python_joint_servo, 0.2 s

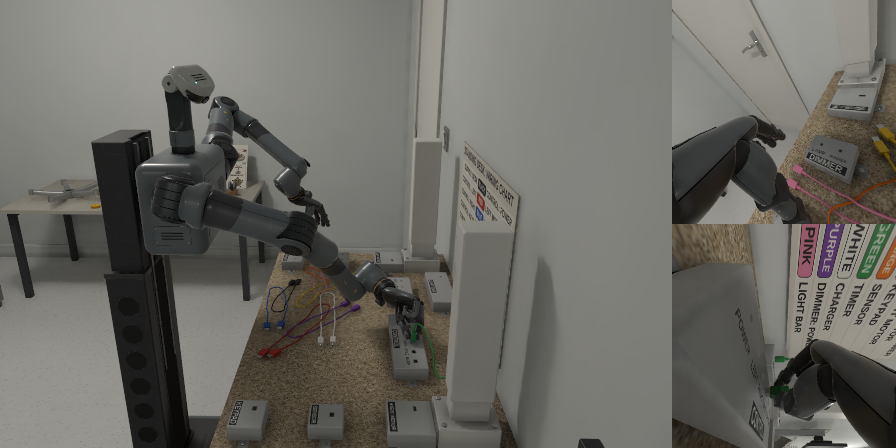R joints 77 15 -120 62 38 -94 86, 661 -164 62, 3 -84 -54, 94 -15 29, 0, tips 15 37 123, 24 57 126, 6 45 64, -14 43 57. L joints 59 122 -85 138 -132 58 -69, 370 411 148, 10 -6 -99, -56 -83 -1, 96, tips 17 13 122, 29 -106 123, 6 -107 125, -18 -107 121. Torso joints 649. Base. Camera 497 -1399 808, -3 94 -34, 100 3 0
right.servo_j([1.339, 0.263, -2.087, 1.080, 0.667, -1.639, 1.508])
right.gripper.move(0.000)
right.move_thumb(0.015, 0.037, 0.123)
right.move_index(0.024, 0.057, 0.126)
right.move_middle(0.006, 0.045, 0.064)
right.move_ring(-0.014, 0.043, 0.057)
left.servo_j([1.035, 2.132, -1.480, 2.407, -2.306, 1.008, -1.198])
left.gripper.move(0.096)
left.move_thumb(0.017, 0.013, 0.122)
left.move_index(0.029, -0.106, 0.123)
left.move_middle(0.006, -0.107, 0.125)
left.move_ring(-0.018, -0.107, 0.121)
torso.move(0.649)
base.move(0.000, 0.000, 0.000)

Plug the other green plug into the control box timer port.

right.servo_j([1.331, 0.253, -2.087, 1.069, 0.671, -1.629, 1.505])
right.move_thumb(0.026, 0.072, 0.106)
right.move_index(0.022, 0.020, 0.103)
right.move_ring(-0.013, 0.043, 0.057)
left.servo_j([1.036, 2.130, -1.480, 2.405, -2.304, 1.008, -1.200])
